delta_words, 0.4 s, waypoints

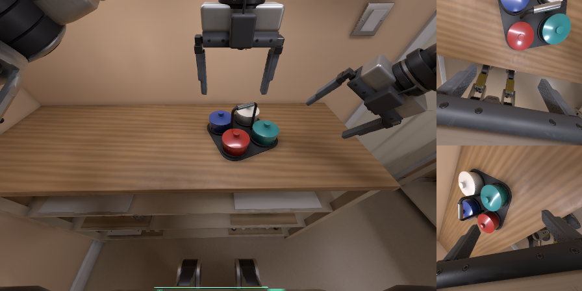R 269 214 284, -33 88 35, 75 47 -46, 110. L 32 139 283, 0 100 0, 100 0 0, 110. Base. Head 0 48. Camera 1276, 0 74 67, 100 0 0

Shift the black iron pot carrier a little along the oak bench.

R left 54 up 12 away 14 tipaway 4 ccw 2 tipleft 1 L down 1 B500500500 E500500
